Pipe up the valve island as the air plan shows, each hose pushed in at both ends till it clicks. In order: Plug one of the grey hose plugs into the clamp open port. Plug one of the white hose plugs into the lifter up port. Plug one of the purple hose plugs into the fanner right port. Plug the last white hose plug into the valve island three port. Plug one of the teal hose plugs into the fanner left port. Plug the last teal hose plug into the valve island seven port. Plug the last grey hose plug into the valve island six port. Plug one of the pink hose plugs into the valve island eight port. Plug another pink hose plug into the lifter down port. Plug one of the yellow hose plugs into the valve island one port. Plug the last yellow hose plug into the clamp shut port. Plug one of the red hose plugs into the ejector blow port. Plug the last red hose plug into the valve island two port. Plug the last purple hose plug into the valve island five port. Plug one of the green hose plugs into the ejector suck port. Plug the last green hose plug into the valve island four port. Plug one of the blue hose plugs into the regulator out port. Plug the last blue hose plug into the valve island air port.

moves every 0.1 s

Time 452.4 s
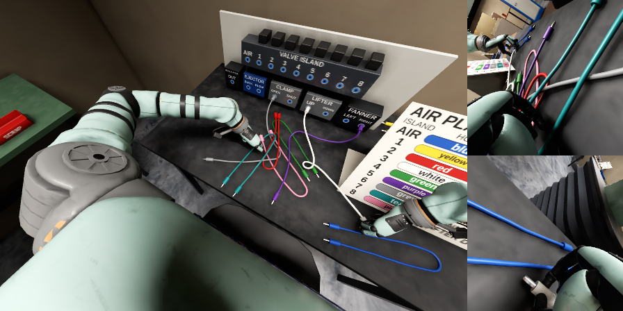C561 R593632264494597525414508449002t514528590i515548592m505538553e629532220 L516633333521596517422506562009t515476591i515445592m505464562e422571329 E530556

L500501499
hold
L499500500
L499500500
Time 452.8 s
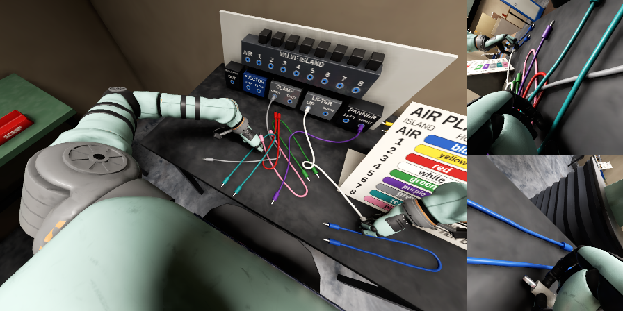C561 R593632264494597525414508449002t514528590i515548592m505538553e629532220 L516633333521596517422506563009t515476590i515445592m505464562e422571329 E530556

Rt503517489i503485491 L500501499
L500501499
L499498499
hold
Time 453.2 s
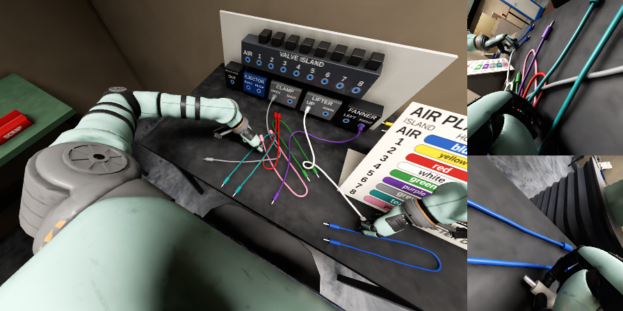C561 R593632264494597525414507449002t514529590i516548592m505538553e629532220 L516633333521596517422506562009t515476590i515445592m505464562e422571329 E530556

L500499500
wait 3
Lt499500500
hold
Lt500499500i500501500
Lt500495500i500505500
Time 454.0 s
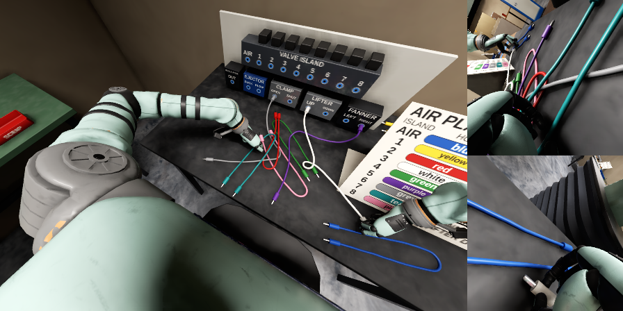C561 R593632264494597525414508449002t514529590i516548592m505538553e629532220 L516633333521596517422506562009t514476590i515445592m505464562e422571329 E530556

hold
Li500505500
Li501505500
Li501505500
